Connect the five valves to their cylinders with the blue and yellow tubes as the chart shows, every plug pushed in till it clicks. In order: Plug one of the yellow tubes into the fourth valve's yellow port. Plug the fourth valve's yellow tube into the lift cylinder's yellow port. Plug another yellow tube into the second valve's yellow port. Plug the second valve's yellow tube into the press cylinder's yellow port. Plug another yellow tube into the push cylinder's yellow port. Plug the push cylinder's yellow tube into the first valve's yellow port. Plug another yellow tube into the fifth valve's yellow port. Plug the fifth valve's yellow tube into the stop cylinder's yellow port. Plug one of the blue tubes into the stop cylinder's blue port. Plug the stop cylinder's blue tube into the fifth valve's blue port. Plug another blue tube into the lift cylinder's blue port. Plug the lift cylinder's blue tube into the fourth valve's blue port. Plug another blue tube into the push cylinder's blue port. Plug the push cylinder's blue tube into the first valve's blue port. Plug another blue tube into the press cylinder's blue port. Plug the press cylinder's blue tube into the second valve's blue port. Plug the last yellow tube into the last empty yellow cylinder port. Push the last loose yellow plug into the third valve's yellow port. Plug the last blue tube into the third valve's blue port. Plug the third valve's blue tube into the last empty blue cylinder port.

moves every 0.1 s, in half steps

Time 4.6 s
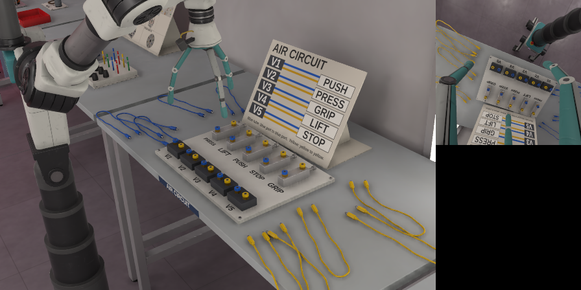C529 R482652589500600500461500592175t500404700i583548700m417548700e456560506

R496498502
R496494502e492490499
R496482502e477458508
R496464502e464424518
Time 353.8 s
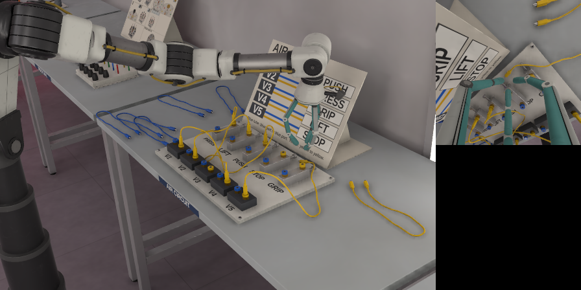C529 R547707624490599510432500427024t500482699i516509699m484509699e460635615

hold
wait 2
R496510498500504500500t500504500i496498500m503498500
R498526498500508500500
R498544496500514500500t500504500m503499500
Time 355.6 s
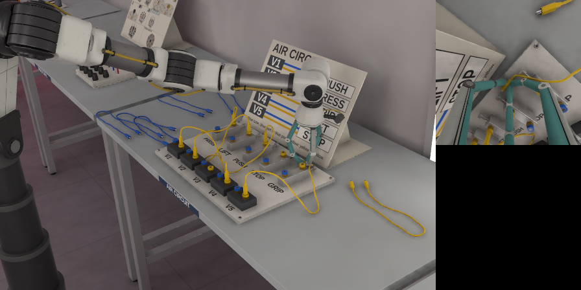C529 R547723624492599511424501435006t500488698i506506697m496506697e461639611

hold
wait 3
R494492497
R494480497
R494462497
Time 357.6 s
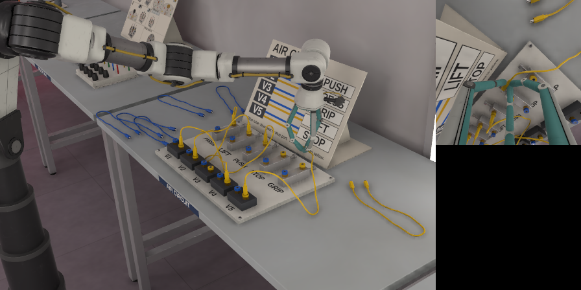C529 R547711623492599509426500433005t500489698i506506697m497507697e459636616

R489472505480484480500
R488468503477480473500
R485464504475476469500
R483464504473474467500
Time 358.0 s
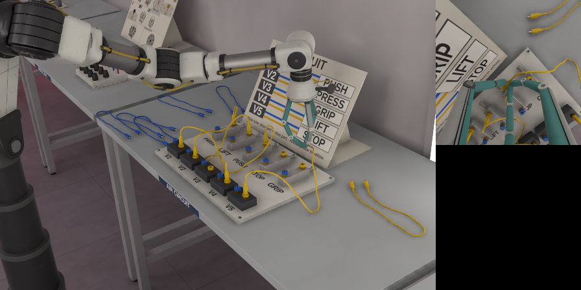C529 R547707623503600498432501427005t500489698i506506697m497507697e449641622

R481462506473472467500t500520492i479486489m518485490
R481466506474472465500t500519493i481487491m516486491
R479468504476474463500
R479470504478474463500
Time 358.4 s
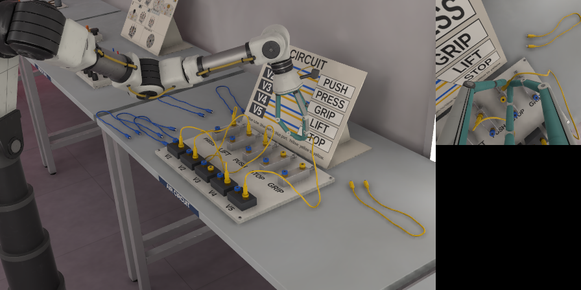C529 R546701623526595485446502416005t500489698i506506697m497507697e435650626

R478472502478472461500
R478474502480472462500
R478476502482472462500
R476476499484472460500
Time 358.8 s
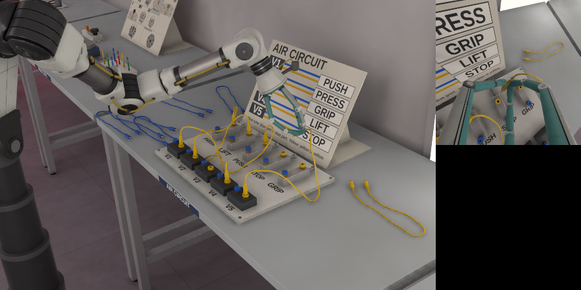C529 R544696624548585481460502408005t500489698i506506697m497507697e421660624

R476478499484472460500t500520492i479485489m518485490
R474482499486470460500t500519493i481486490m516486491
R474482499488470460500
R474486497490470461500
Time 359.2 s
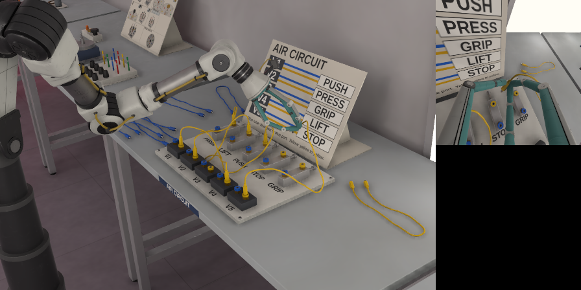C529 R542693624569571484476501403005t500489698i506506697m497507697e406670617

R474486497490470459500
R472488497492470459500t500522492i478485488m520484489e438564390
R472490495492468459500t500519493i481487490m516486491e453566362
R470492497494466461500t500522491i478485488m520484489e462560349
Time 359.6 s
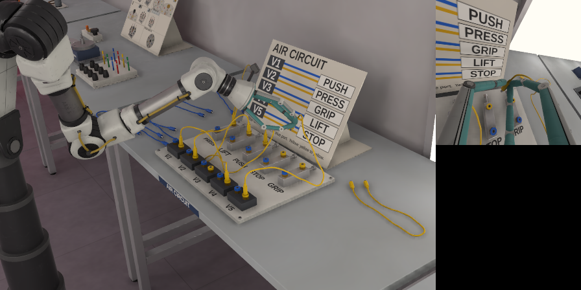C529 R539690624585553494493500400005t500489698i505506697m497507697e395680600

R472496495496464461500t500525490i475483486m523482487e469548344
R472496495498464462500t500527489i471481484m526480485e485538329
R472498495498464464500e498528319
R472500495500462464500e516514305
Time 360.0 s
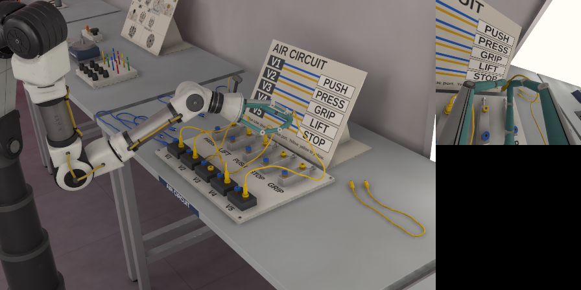C529 R536688625594534510512497401004t500489698i505506697m497506697e391687574

R472502495500460466500e532498302
R474508497499460470500t500524490i475483486m523482487e541484311
R476516497499464474500t500527489i472481484m526480485e544474336
R482540498500474482500e535476387
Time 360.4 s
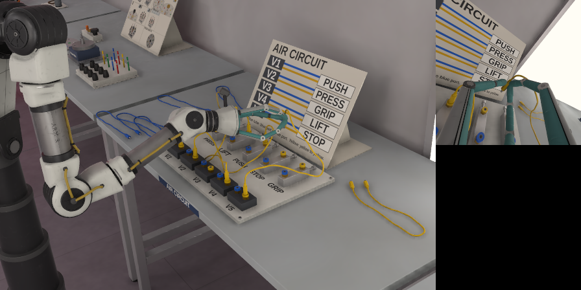C529 R532688625594517530531492405004t500489698i505506697m497506697e395686545

R488564499t500520492i480486489m518485490e521484434
R492572501t500519493i482487491m516486491e511492471
R496568502e507498491
R496552502e504500500
